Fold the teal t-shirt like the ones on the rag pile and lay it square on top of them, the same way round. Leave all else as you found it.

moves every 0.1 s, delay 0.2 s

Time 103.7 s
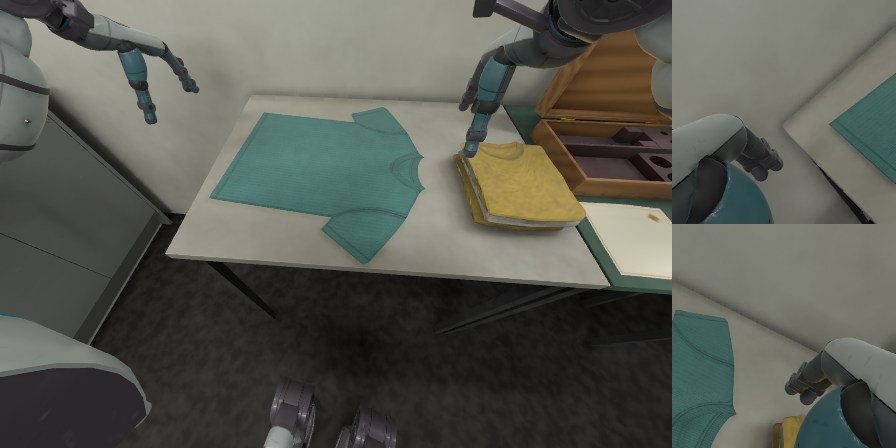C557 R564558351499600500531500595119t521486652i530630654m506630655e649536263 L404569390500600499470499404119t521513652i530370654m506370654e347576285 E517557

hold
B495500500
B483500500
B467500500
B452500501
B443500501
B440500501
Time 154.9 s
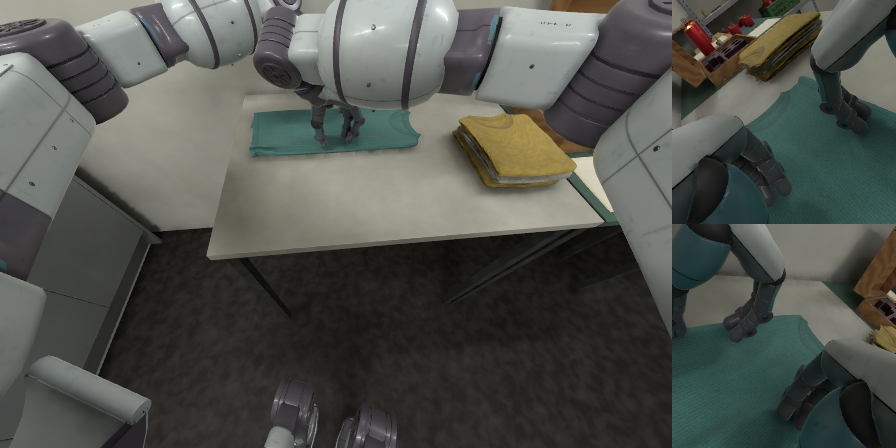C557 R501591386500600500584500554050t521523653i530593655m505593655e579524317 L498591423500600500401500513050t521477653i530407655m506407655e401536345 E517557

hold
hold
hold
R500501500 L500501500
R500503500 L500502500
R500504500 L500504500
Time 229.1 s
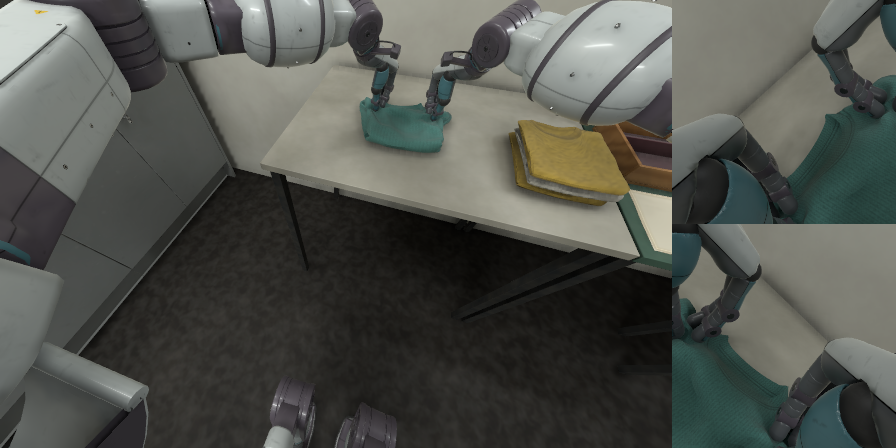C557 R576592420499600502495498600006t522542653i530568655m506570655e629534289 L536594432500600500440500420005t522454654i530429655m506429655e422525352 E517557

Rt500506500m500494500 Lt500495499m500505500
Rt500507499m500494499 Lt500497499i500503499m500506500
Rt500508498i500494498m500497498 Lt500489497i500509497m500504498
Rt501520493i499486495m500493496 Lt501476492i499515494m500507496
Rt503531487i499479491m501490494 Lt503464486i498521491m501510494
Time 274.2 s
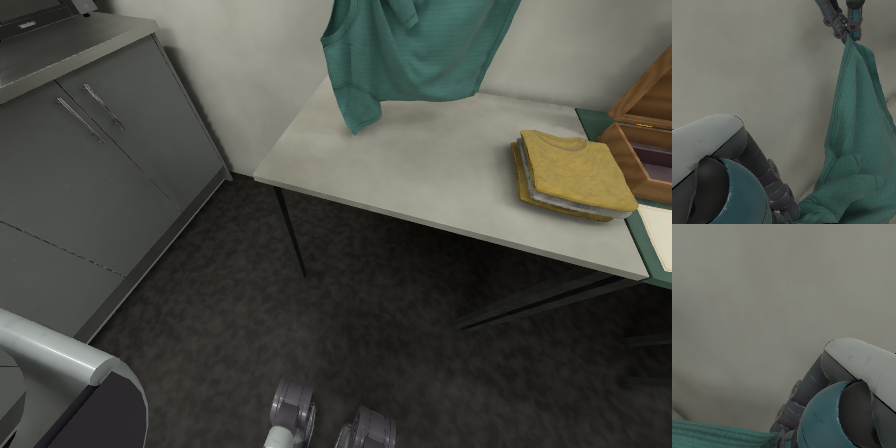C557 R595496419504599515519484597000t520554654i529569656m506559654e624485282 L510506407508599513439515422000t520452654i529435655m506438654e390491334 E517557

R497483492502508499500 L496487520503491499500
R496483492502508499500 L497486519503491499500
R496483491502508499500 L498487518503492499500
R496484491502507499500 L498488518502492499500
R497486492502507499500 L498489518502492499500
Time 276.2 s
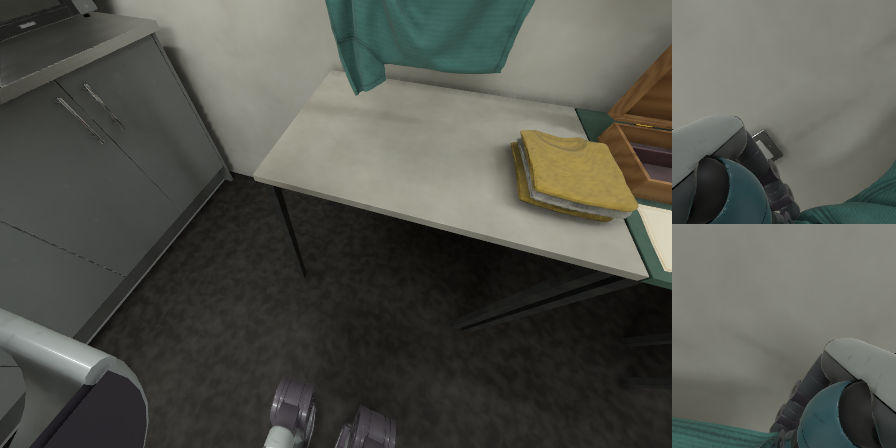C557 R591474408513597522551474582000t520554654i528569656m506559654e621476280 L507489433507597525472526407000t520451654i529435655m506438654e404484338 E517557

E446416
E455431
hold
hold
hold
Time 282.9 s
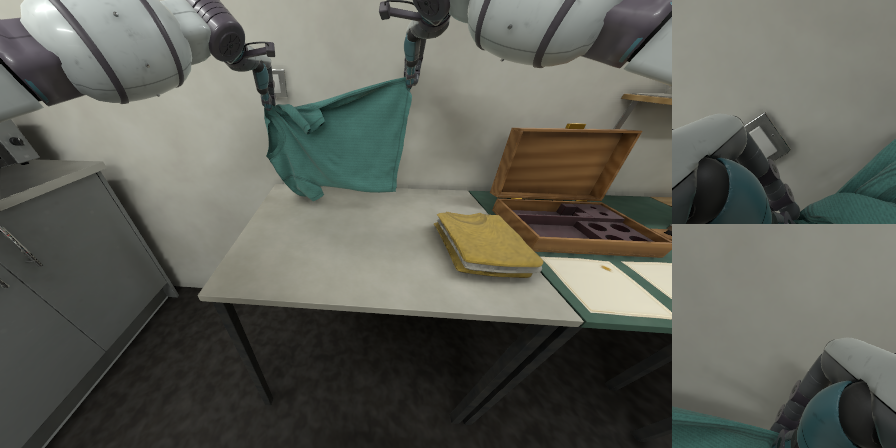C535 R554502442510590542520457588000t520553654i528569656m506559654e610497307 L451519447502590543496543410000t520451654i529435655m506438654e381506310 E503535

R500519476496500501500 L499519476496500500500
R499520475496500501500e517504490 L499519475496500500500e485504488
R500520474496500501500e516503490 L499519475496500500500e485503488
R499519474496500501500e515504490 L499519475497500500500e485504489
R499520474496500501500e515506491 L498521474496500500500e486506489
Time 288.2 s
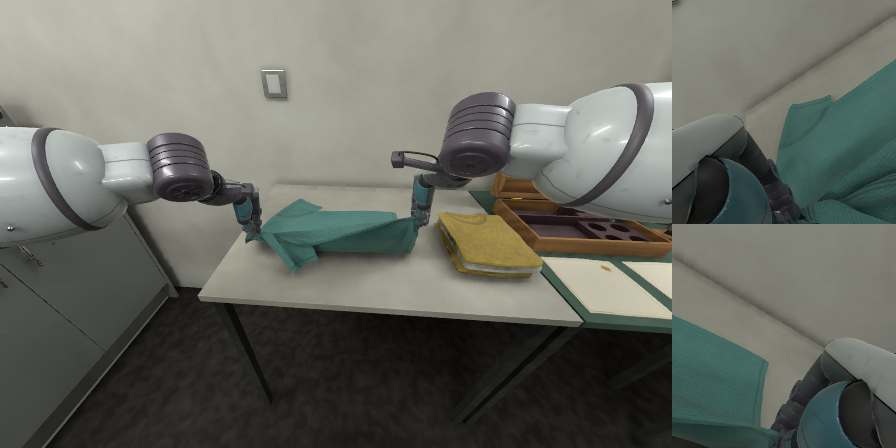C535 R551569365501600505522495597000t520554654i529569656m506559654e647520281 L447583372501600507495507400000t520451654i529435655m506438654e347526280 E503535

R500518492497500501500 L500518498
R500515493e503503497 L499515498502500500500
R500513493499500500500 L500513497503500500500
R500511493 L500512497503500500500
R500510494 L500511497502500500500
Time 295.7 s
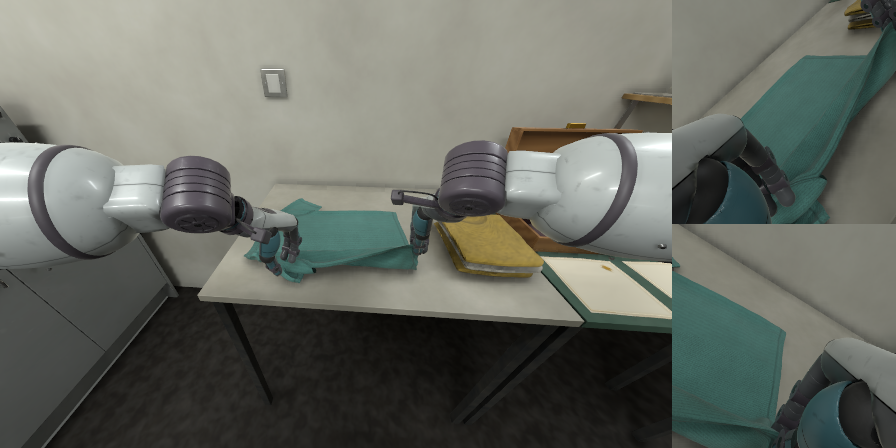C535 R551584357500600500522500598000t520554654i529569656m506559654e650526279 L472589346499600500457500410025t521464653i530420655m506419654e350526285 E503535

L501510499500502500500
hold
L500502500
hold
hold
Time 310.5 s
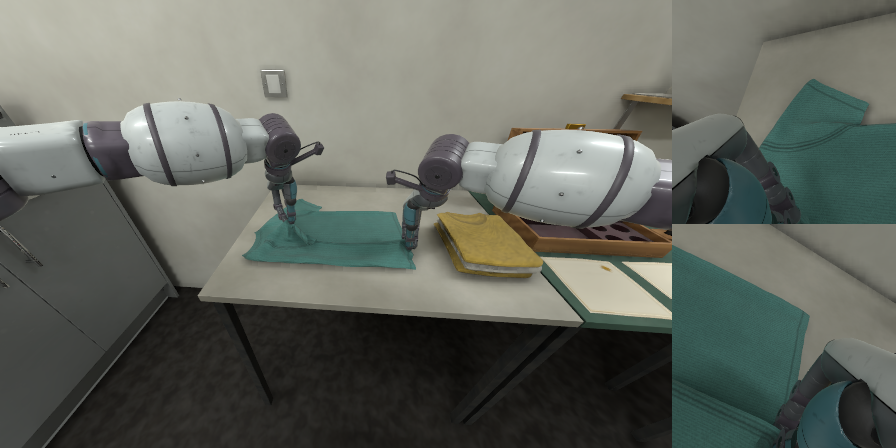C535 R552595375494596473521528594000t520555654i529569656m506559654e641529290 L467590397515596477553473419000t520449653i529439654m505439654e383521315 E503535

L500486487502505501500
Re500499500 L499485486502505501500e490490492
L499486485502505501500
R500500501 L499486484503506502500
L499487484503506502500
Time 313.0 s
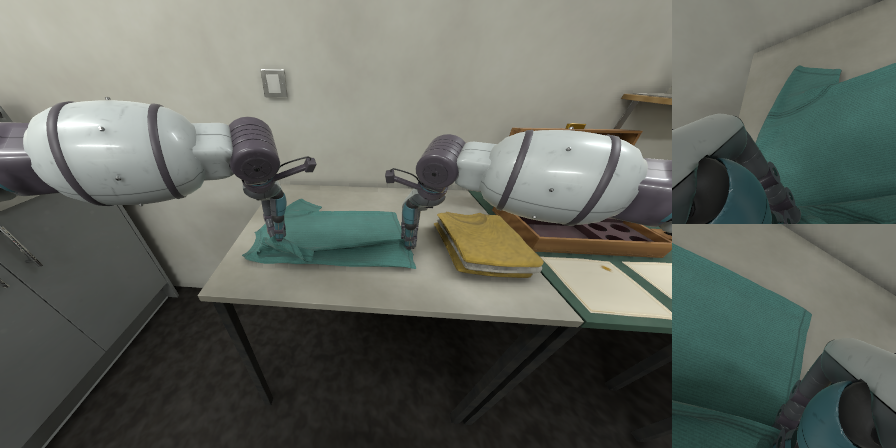C535 R552596377493595470521531593000t520555654i529569656m506559654e639530292 L464586372507598483536482408000t520449654i529439654m505439654e367519302 E503535

R501501501499500500500 L500510513497493498500
R500501502498500500500 L499510513496493498500
R499501502 L500509512496494498500
R500502501 L500509512497495498500
R501502501499500500500 L500508511497495498500
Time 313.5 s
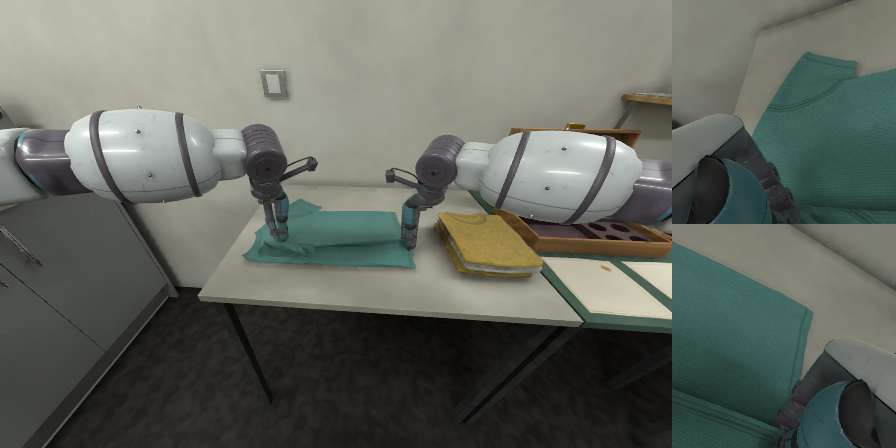C535 R552597378492594468521533592000t520555654i529569656m506559654e638530292 L464592378512597478546475415000t520449653i529439654m505439654e371521306 E503535

L500507510497495498500
R500501501 L500506510498495499500
L500504507499497499500
hold
L500499500
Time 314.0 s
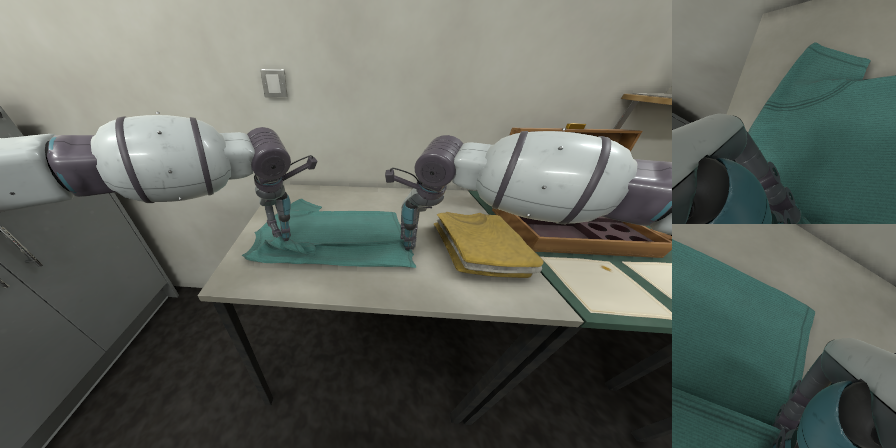C535 R553598378492594467521534592000t520555654i529569656m506559654e638531293 L465596383517595474552469421000t520449653i529439654m505439654e374524309 E503535

hold
hold
hold
L500493499501502501500e500492499
L501485497502504501500
L501479495502505501500
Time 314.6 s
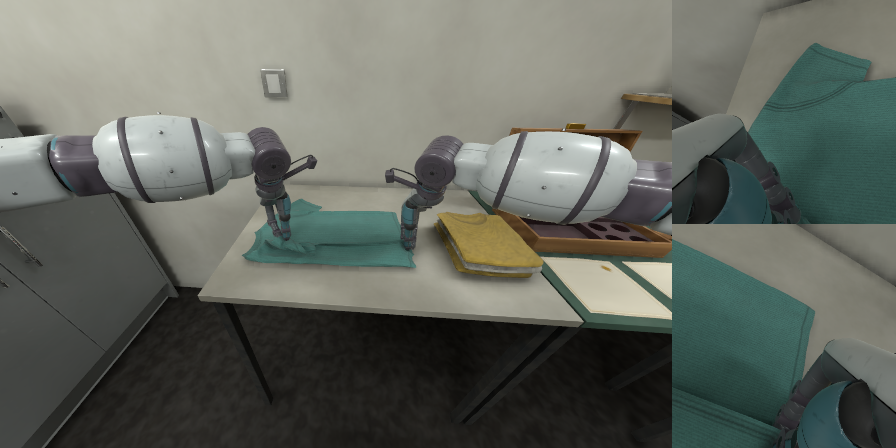C535 R553598378492594467521534592000t520555654i529569656m506559654e638531293 L465596384517595474552469421000t520449653i529439654m505439654e375524309 E503535

L501479494502505502500
L500478493503506502500
L501478492503506502500
L501478491503507502500
L501479490503507502500e493488492
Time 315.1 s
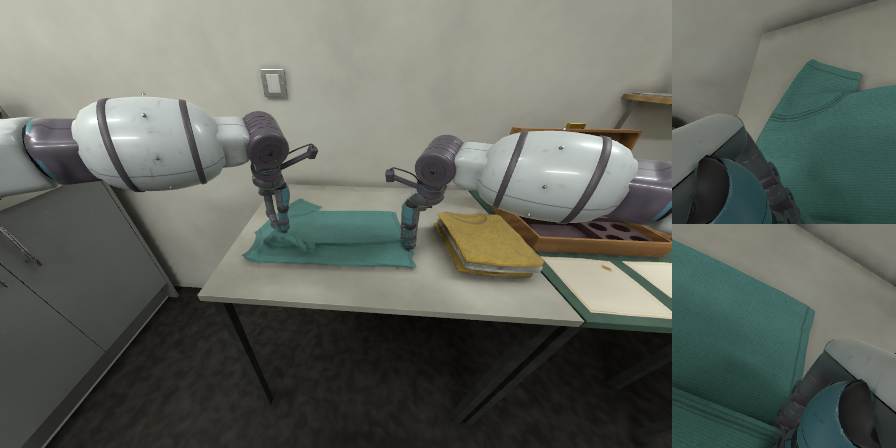C535 R553597378492594467521534592000t520555654i529569656m506559654e638531293 L465586381513596477546473415000t520449653i529439654m505439654e373519307 E503535

L500481488504507502500
L500482487504507502500
L500485485503508502500
L500487484502509501500
L500488481502509501500
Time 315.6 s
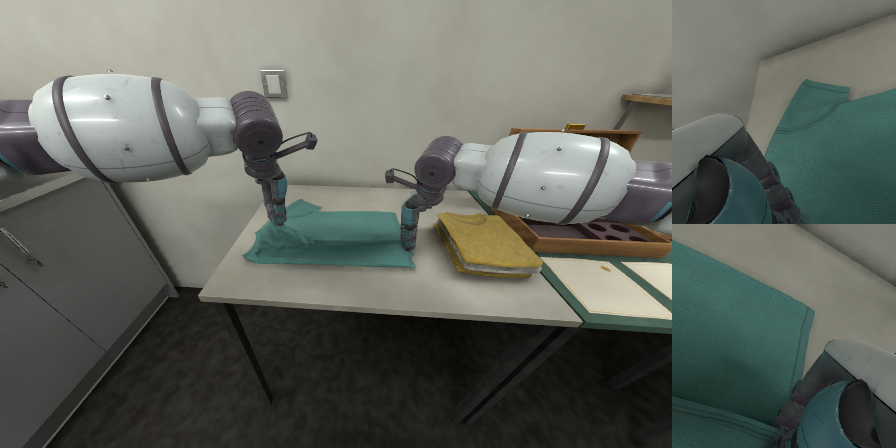C535 R553598378492594467521534592000t520555654i529569656m506559654e638531293 L465576376507598482536481409000t520449653i529439654m505439654e370515304 E503535

L500489477502509500500e487495486
L499489474502510500500
L499491473502510500500
L499492473502510500500
L499494475502510501500
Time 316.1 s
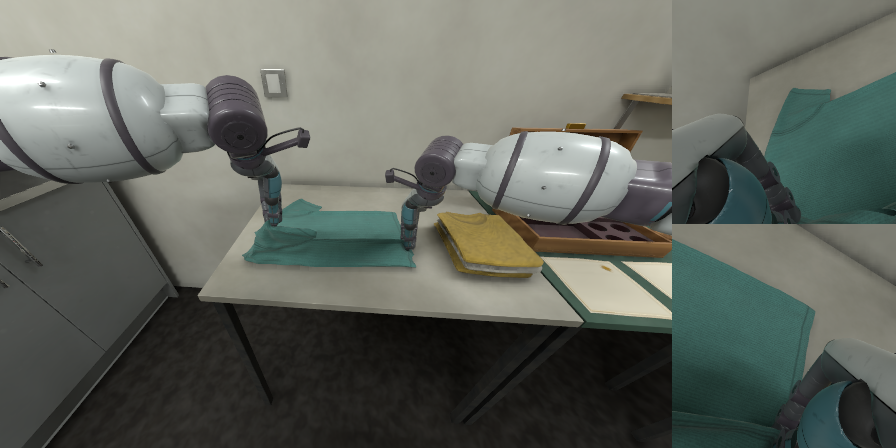C535 R553598378492594467521534592000t520555654i529569656m506559654e638531293 L464570366503599486521486403000t520449654i529439654m505439654e363512297 E503535

L499496479501509501500
L500498482501509500500e490500488
L500502485500507500500e491501490
L499505487500506500500e494501492
L499507490499505500500
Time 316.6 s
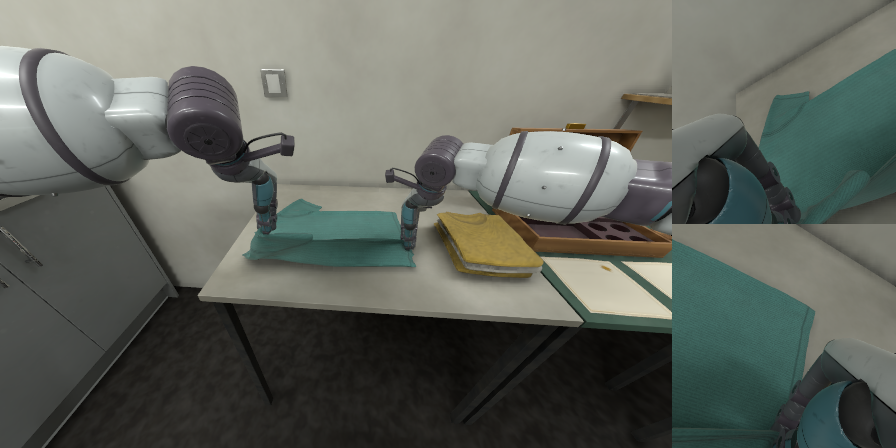C535 R552598378492594467521534592000t520555654i529569656m506559654e638531293 L464567354500599489505489401000t520449654i529439654m505439654e357513290 E503535

L499507492500504499500
L500508496
L500508499500500500500
L500508503499498500500
L500507505499497500500
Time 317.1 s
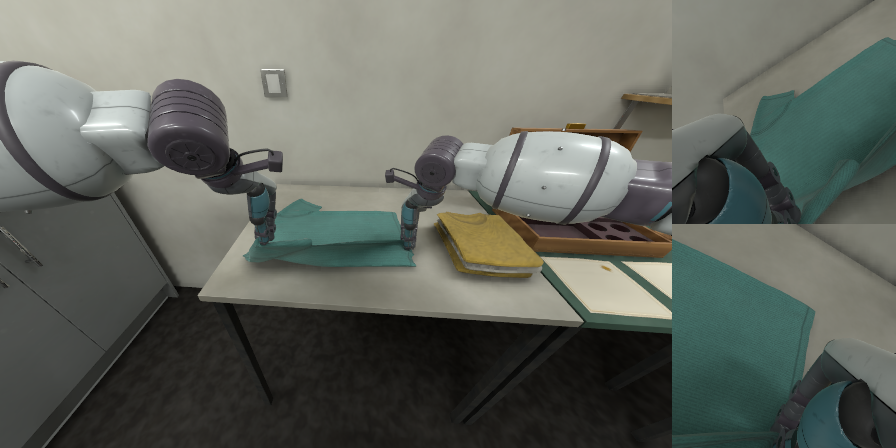C535 R553598378492594467521534592000t520555654i529569656m506559654e638531293 L464570349500599490497490401000t520449654i529439654m505439654e354515287 E503535

L500507508500497500500
L500507509500497500500
L501507510500497500500
L501505510500497500500
L500503507
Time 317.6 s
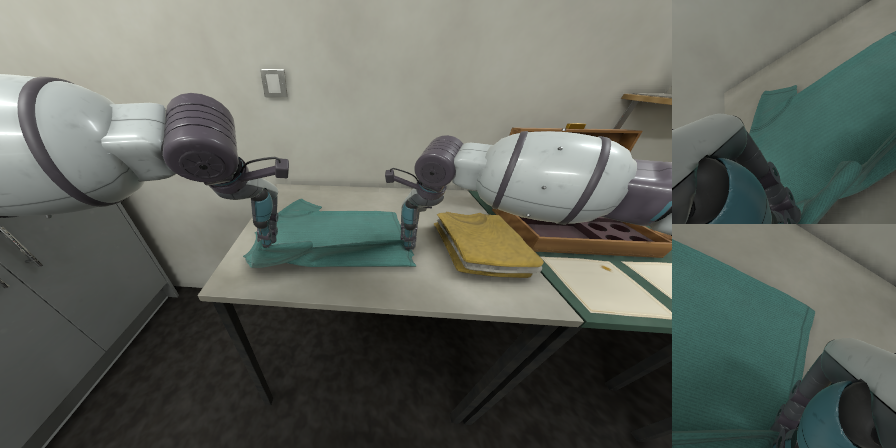C535 R553598378493594467521534592000t520555654i529569656m506559654e638531293 L464574352500599489501489401000t520449654i529439654m505439654e355516289 E503535

hold
L500500500
hold
hold
hold
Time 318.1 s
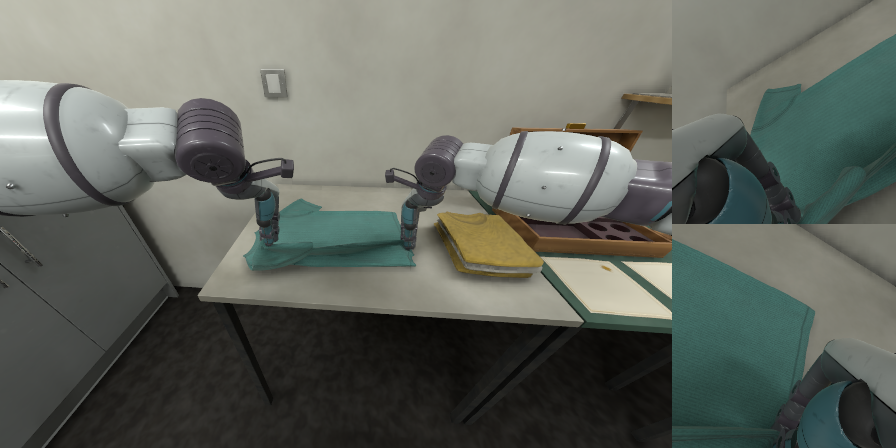C535 R553598378492594467521534592000t520555654i529569656m506559654e638531293 L464576355500599489504489401000t520449654i529439654m505439654e356517291 E503535

hold
L500501504500497500500
L500503509499495500500
L501504513498494500500
L501505515497493500500e509497510
L501506516497492500500e510497511
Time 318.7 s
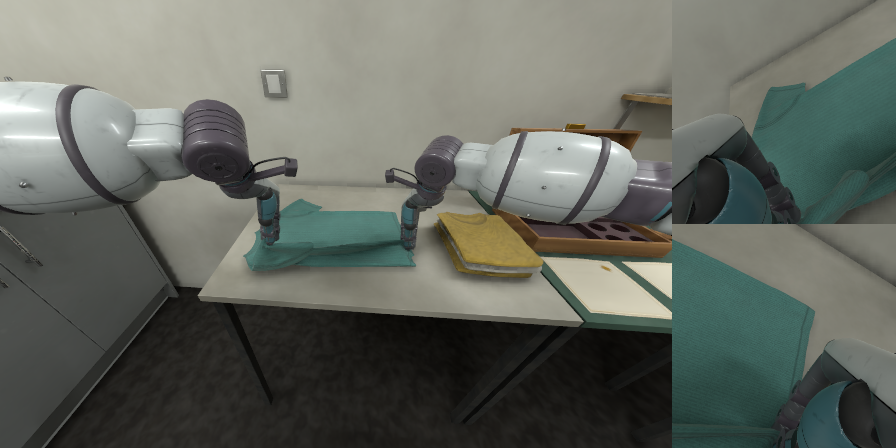C535 R553598378492594467521534592000t520555654i529569656m506559654e638531293 L464576357501599488508488401000t520449654i529439654m505439654e358517292 E503535

L501506516498491500500e510498511
L501507517498491500500
L501508517497491500500
L501509518497490499500
L501510518497490499500
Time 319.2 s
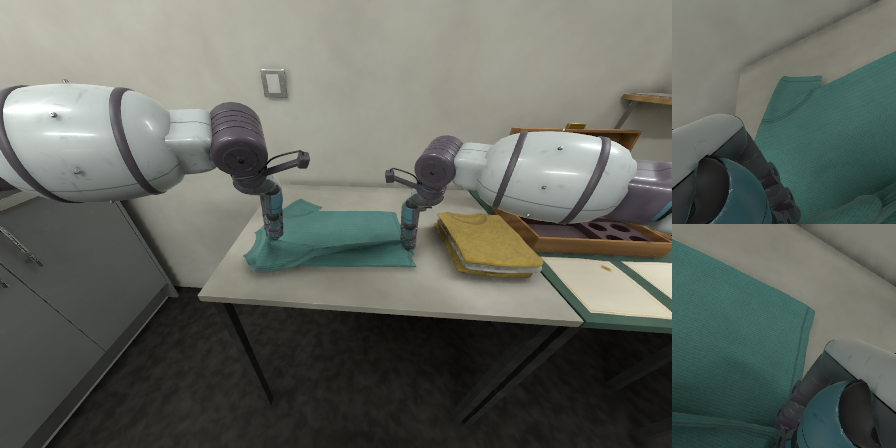C535 R553598378493594467521534592000t520555654i529569656m506559654e638531293 L465579365504599484523483404000t520449653i529439654m505439654e363516298 E503535

L501511517497491499500
L501511517497492499500
L500511517498492499500e511502510
L500512517498492499500e510502509
L500512516498492499500e510503509
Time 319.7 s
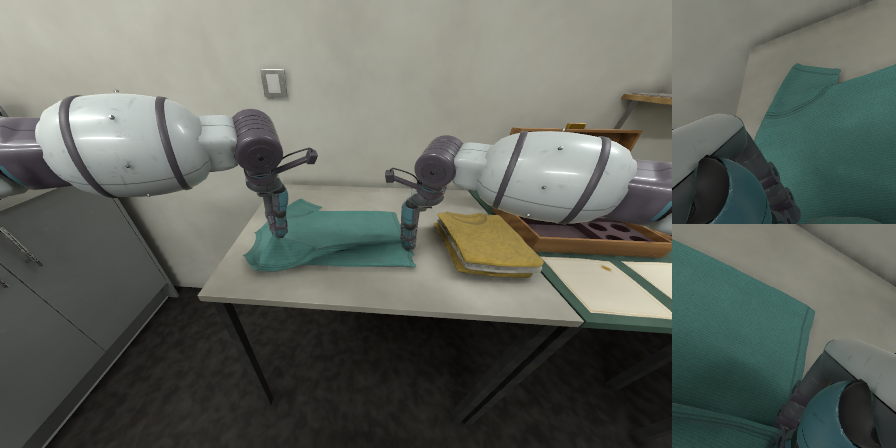C535 R553598378493594467521534592000t520555654i529569656m506559654e638531293 L465585374508597479537477410000t520449653i529439654m505439654e369518304 E503535

L501512514497493498500
L501512513498493498500
L500511513498494499500
L500511511498494499500
L500509509499495499500
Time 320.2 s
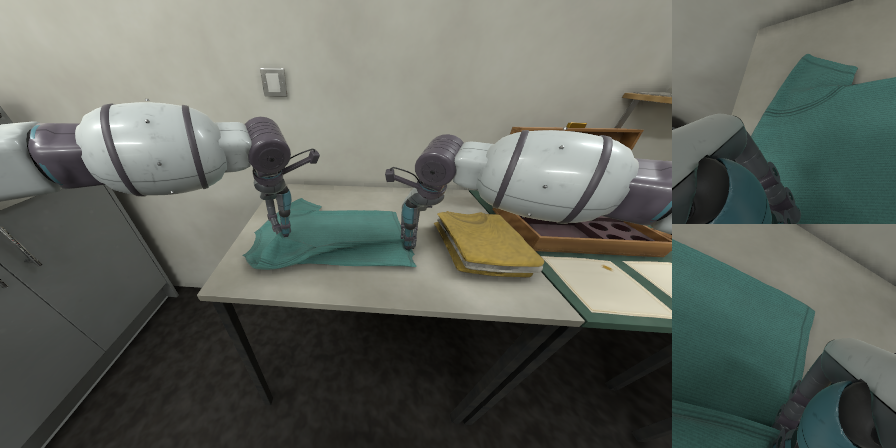C535 R553597378492594467521534592000t520555654i529569656m506559654e638530293 L466590381514596476548472417000t520449653i529439654m505439654e373520308 E503535

L500506505
L500502502500499500500
hold
hold
hold
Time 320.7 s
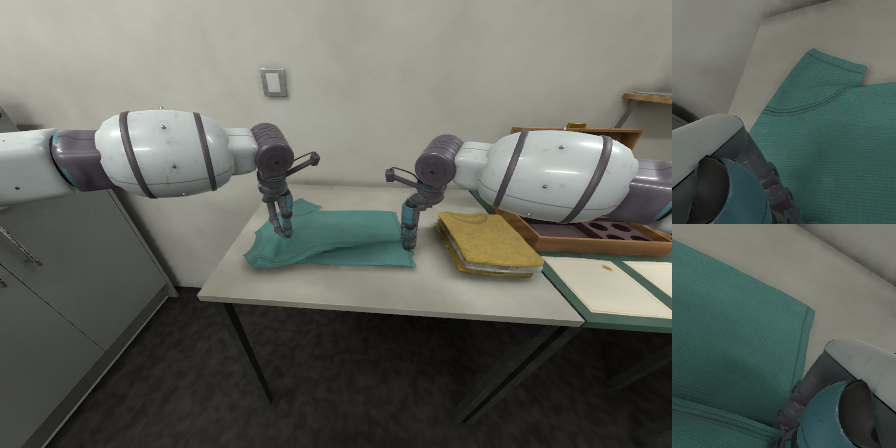C535 R553597378492594467521534592000t520555654i529569656m506559654e638530293 L466593384516595475552470420000t520449653i529439654m505439654e376522310 E503535

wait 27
L500502503499500499500
L499504506498500499500
L499505508498500499500
L500505509498500498500
L500505509498500498500
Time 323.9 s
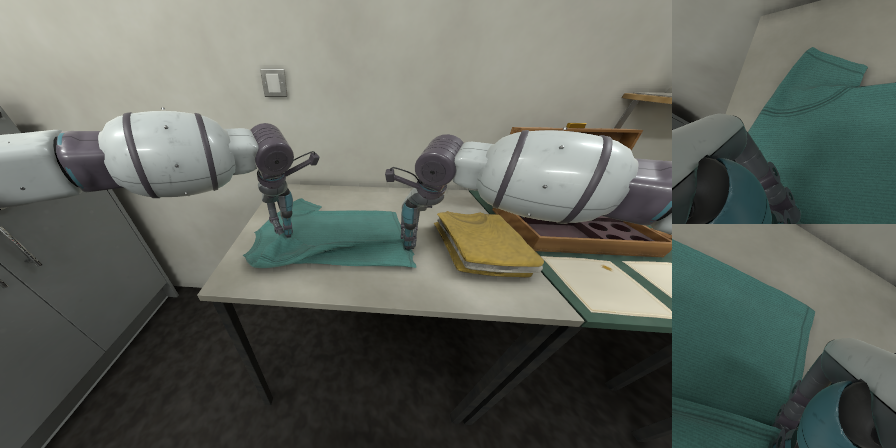C535 R553597378492594467521534592000t520555654i529569656m506559654e638530293 L466594385517595473552468421000t520449653i529439654m505439654e376523311 E503535

L499506509498500498500e504502503
L499506508498500499500e503500502
L499505507498499499500
hold
L500500502500500499500
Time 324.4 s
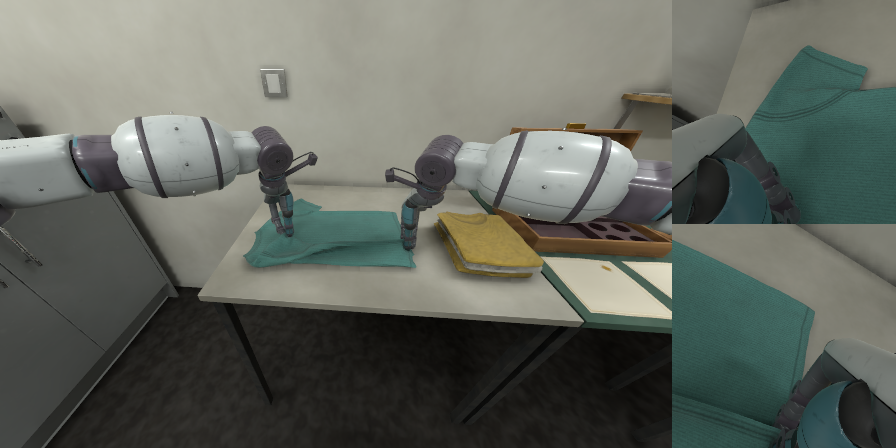C535 R553597378492594467521534592000t520555654i529569656m506559654e638531293 L466597389520593470551464422000t520449653i529439654m505439654e378525312 E503535

hold
hold
hold
hold
hold
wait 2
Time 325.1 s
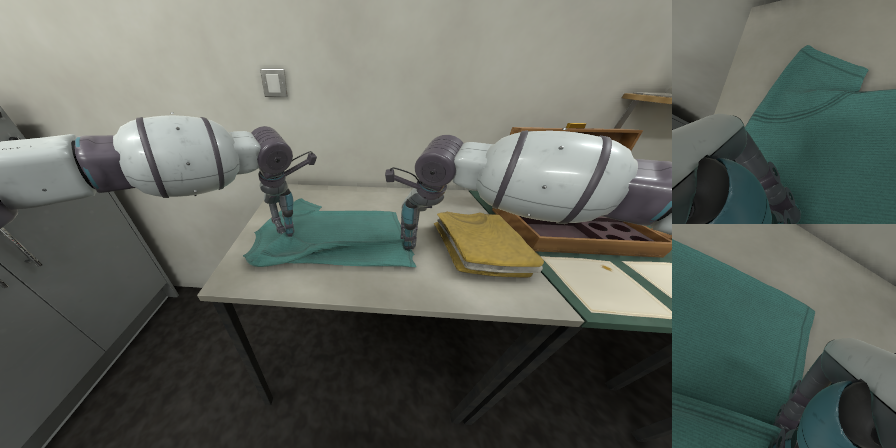C535 R553597378492594467521534592000t520555654i529569656m506559654e638531293 L466598390521593469551463422000t520449653i529439654m505439654e379525313 E503535

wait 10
Rt505532485i500475489m501493495 Lt505468485i499520490m502509495
Rt503518492i501485493m500501498 Lt504481492i500509496m501501498
Rt501495498i500505499m499514500 Lt502503499i500492500m500488500
Rt500482500i499513499m499520502 Lt501516501i500482501m500485500
Rt501481500i498513499m500516501 Lt501520501m500485500
Rt500480501m500512501 Li500485500m500487501
Rt500491500i500503500 Lt500507500m500493501
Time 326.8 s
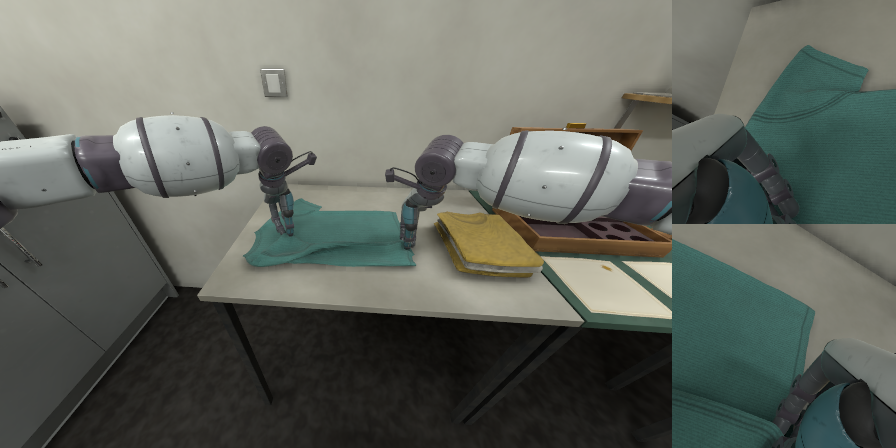C535 R553597378492594467521534592009t521546653i530576655m506574654e638531293 L466598390521593469551463422008t521456653i530428655m506427654e379525313 E503535

Lt500501499
Li500499500
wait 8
R500499502 L500499502
R500498504 L500498503500501500500
R500496506 L500497505
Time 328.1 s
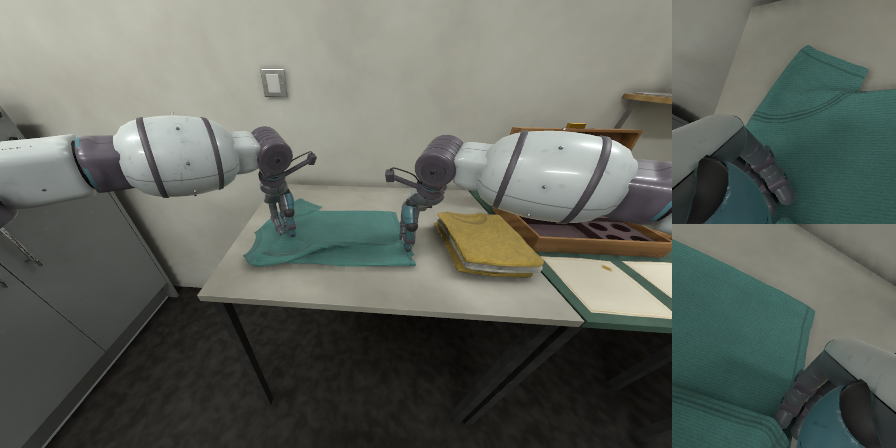C535 R553597378492594467521534592029t522533653i530582655m506582654e638531293 L466598390521593469551463422028t522466653i530418655m506418655e379525313 E503535

R500495506 L500496506500501500500
R500494508 L500494508500501500500
R500493509 L501493509500502501500
R500492511499499500500 L501492510
R500491511500499500500e494493505 L501491511500502500500
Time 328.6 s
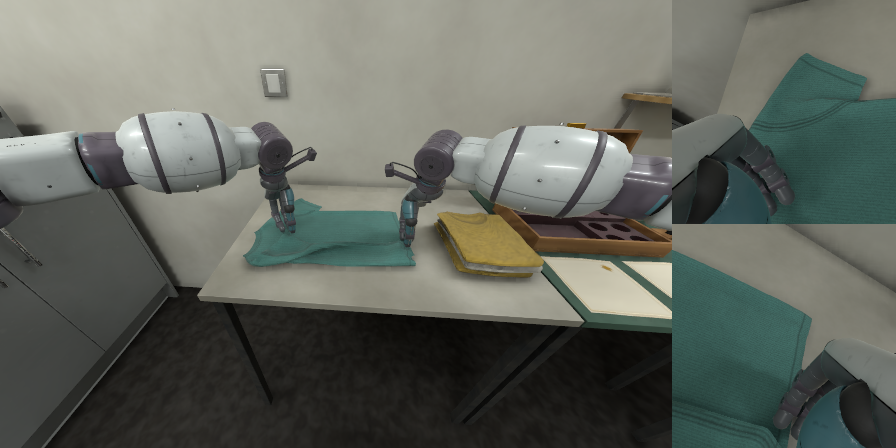C535 R553595381492594467521534592029t522533653i530582655m506582654e637530294 L466595394520593468549463422028t522466653i530418655m506418655e380525313 E503535

R500490512502499500500 L501489512502506501500
R500488513505499499500 L502487512504510502500
R500488514506499499500 L503486513506511502500
R500487515506499499500 L503485514506511502500
R500487515505499499500 L503484514505510502500e504490501
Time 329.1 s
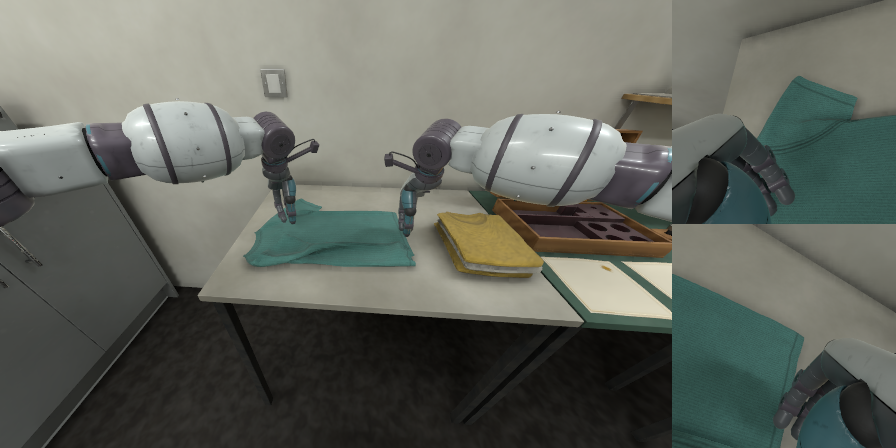C535 R553590387494595470520531593029t522533653i530582655m506582654e634528296 L466590399515594469542466416028t522466653i530418655m506418655e383523315 E503535

R499487515505499499500 L503484514505509502500
R500488513505499499500 L503486513504508502500
R500489511504499499500 L502489511503507501500
R500493507 L501493507502504500500
L500497502
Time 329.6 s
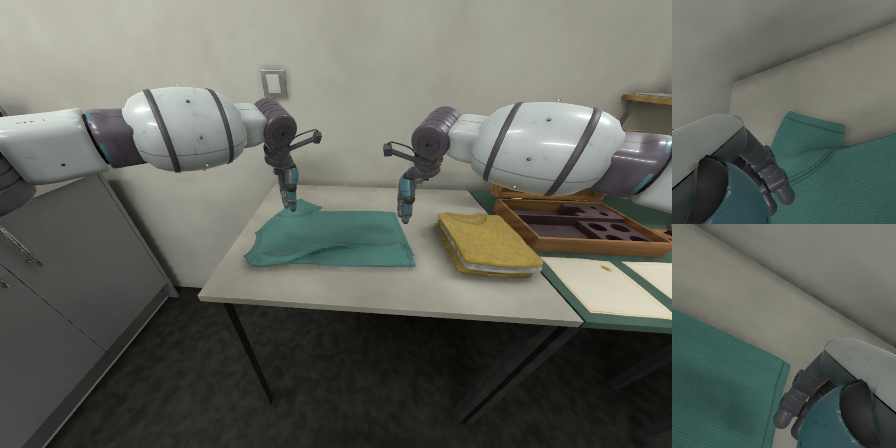C535 R553584395496597478518522596029t522533653i530582655m506582654e632526298 L467583407507597475528474408028t522466653i530418655m506418655e385519316 E503535

hold
hold
R500500501 L501500501501501500500
R500500505501499500500 L501500507502504500500
R500500510502499500500 L502500514503507500500
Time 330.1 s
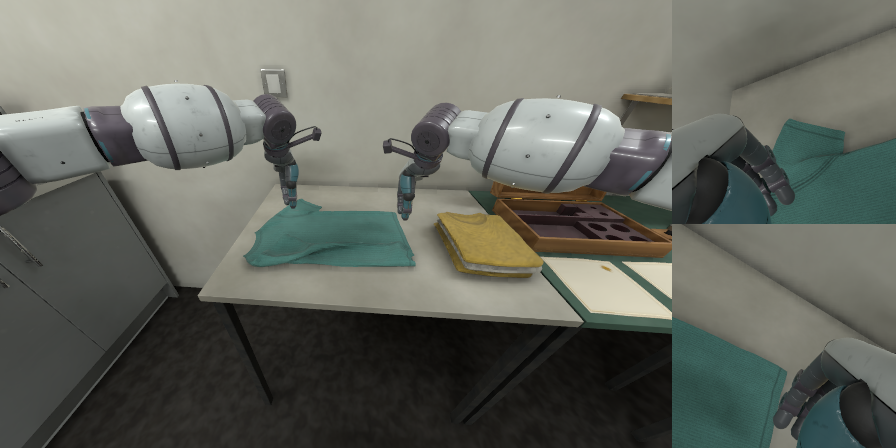C535 R553583396496598479518521596029t522533653i530582655m506582654e632525298 L468582408507597476526475407028t522466653i530418655m506418655e386519316 E503535

R500501514503499500500e496497503 L502500519503510500500
R500501516504498500500e495497504 L503500520504512500500
R500500516504498499500e495499504 L503501521505513500500
R499501516504498499500 L502501521505513500500
R499501516505499500500 L502501522505514500500
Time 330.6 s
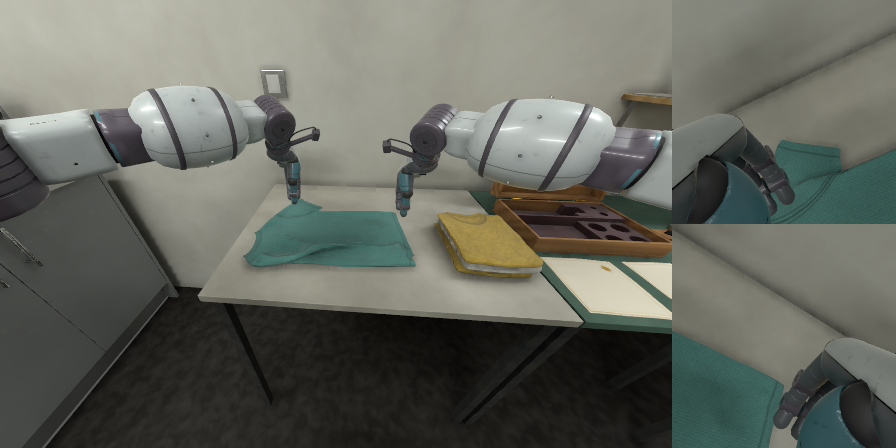C535 R553583402497598483516517597029t522533653i530582655m506582654e630525300 L469582416503598481511480403028t522466653i530418655m506418655e388520318 E503535

R500502516505498500500 L502501522506515500500
R501502516505498499500 L503501521506515499500e503507503
R500502515505498499500 L502501520506515499500e502507502
R499502514505498500500 L502502519506516499500e502508502
R499501513504498500500 L501502518506515499500e502508502
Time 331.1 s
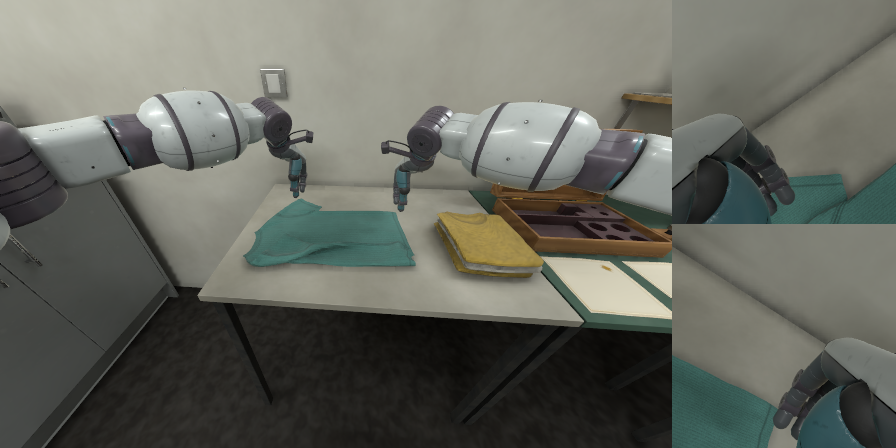C535 R553583411499600490513510599029t522533653i530582655m506582654e628526302 L470582427499599489485489402029t522466653i530418655m506418655e390523319 E503535

R500504512503498500500 L500504516505513499500
R500506512503498500500 L500505515503510499500
R501507511503498500500e497501502 L500507514502509499500
R501508510502498500500 L501510514502508499500
R500508509502498500500 L501510512502507499500
